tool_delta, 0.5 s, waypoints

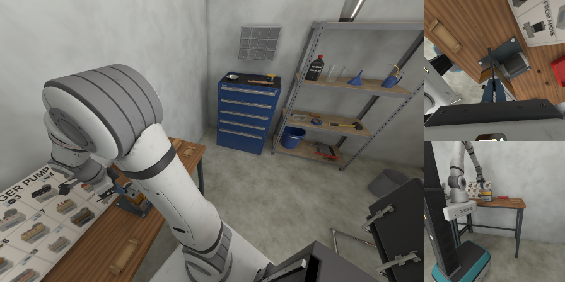R -370 524 310, 17 97 15, -64 -1 76, 4. Base. Head -51 40. Camera 1496, 0 64 76, 100 0 0

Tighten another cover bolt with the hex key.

R500500500500500500543 B500500500
